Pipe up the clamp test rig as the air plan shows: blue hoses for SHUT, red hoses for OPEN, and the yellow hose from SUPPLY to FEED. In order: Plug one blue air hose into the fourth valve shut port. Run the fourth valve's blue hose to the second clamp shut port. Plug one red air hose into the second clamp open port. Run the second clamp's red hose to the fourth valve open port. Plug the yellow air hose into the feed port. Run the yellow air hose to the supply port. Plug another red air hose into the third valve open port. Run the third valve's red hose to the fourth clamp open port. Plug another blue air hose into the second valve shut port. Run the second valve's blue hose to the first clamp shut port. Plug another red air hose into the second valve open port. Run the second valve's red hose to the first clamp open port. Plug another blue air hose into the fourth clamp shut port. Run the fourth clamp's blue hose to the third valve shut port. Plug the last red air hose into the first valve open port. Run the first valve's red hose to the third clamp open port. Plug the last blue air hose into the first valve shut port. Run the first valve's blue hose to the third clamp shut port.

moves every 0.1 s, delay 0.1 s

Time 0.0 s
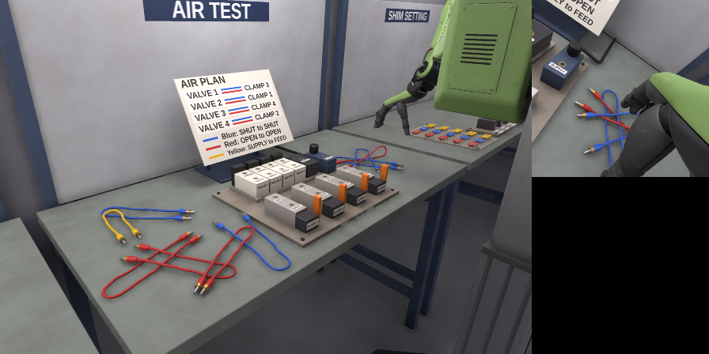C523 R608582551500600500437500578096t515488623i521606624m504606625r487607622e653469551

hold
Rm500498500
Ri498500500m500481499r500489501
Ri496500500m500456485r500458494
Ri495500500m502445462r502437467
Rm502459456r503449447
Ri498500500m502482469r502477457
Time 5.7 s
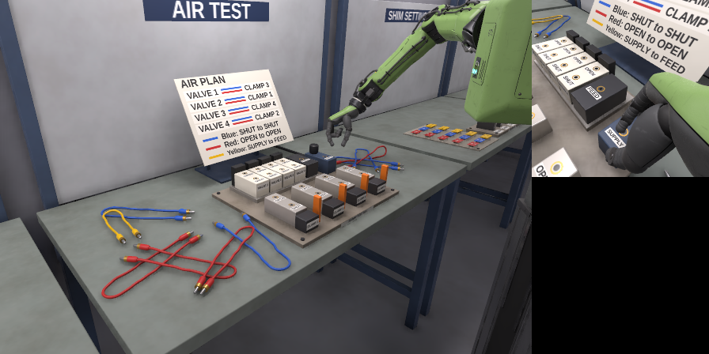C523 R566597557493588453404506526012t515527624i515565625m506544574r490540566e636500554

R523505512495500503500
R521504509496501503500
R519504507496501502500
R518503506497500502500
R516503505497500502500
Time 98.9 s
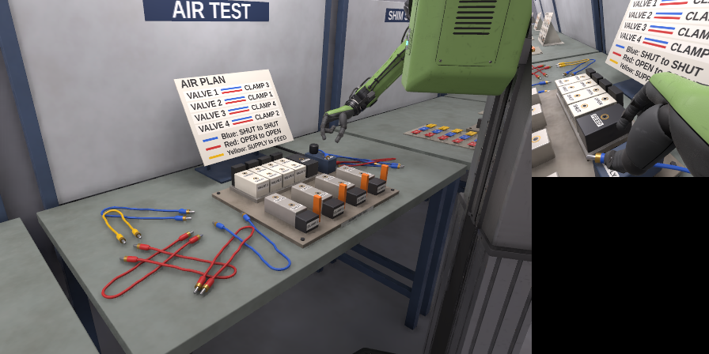C523 R559594560480578441402484512018t515524624i515569625m506544574r490540566e626508555

R503504503493509494500
R503504503493509495500
R502503503494508496500
R502503503495507496500
R502503502496506496500
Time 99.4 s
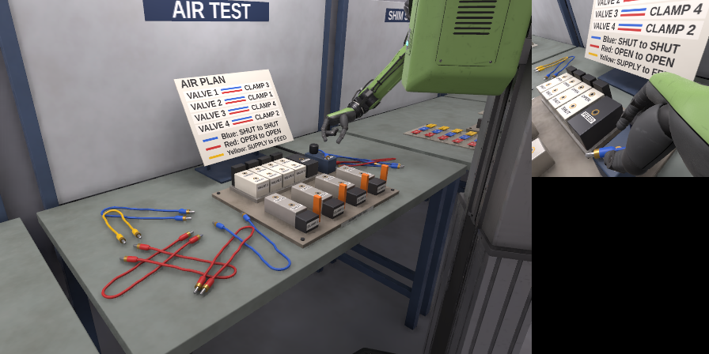C523 R560595562477572435405496530018t515524624i515569625m506544574r490540566e628509554

R502503501496505497500
R501502501497504498500
R501501501497504498500
R501501501497503499500
R501501501498503499500
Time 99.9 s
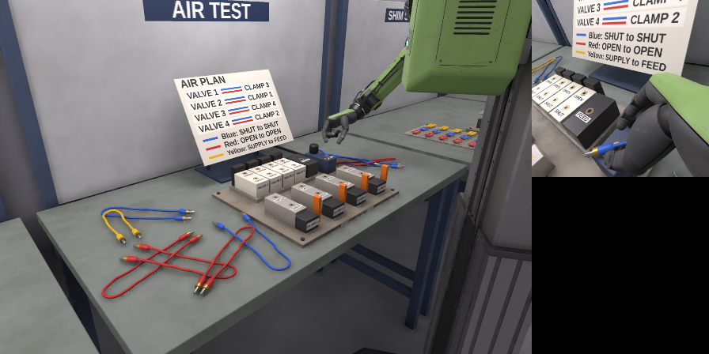C523 R561596563474569432408503538018t515524624i515569625m506544574r490540566e628510554

hold
hold
R499501498500501500500
R498503495500502501500
R497504493500502502500
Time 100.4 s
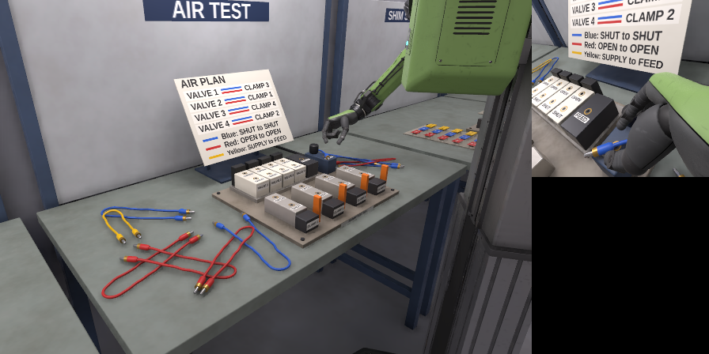C523 R561597562473568432409504541018t515524624i515569625m506544574r490540566e629510554

R496505492500503502500
R494507491500503501500
R494508490501504501500
R494508491502504501500
R495508492503503500500
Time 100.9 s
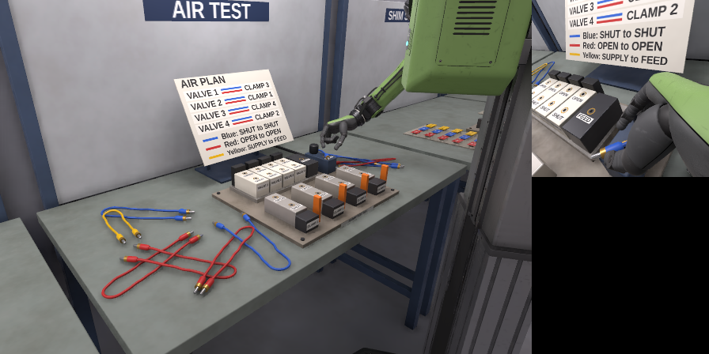C523 R558601558467567434411501546018t515524624i515569625m506544574r490540566e632514551

R496508493503503499500
R497508495503502498500
R498507497503502498500
R499506498504502498500
R500505498
